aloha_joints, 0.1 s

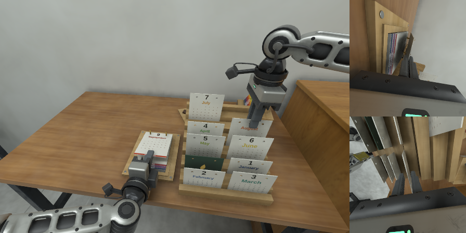R joints 124 76 -118 111 -80 92 -29, 380 -366 190, -1 1 -100, 89 -46 -1, 18. L joints 60 17 -108 100 147 63 -165, 477 -79 55, 87 -47 -17, 15 -8 99, 1. Torso joints 487. Base. Head -21 37. Camera 122 -31 475, 75 -28 -60, -35 -94 0
[1.046, 0.295, -1.878, 1.752, 2.572, 1.108, -2.873, 0.01, 2.169, 1.325, -2.060, 1.930, -1.397, 1.614, -0.514, 0.17, 0.487, 0.000, 0.000, 0.000, -0.360, 0.642]

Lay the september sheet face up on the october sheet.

[1.041, 0.290, -1.882, 1.738, 2.575, 1.103, -2.875, 0.00, 2.158, 1.328, -2.064, 1.934, -1.406, 1.601, -0.513, 0.17, 0.487, 0.000, 0.000, 0.000, -0.358, 0.642]
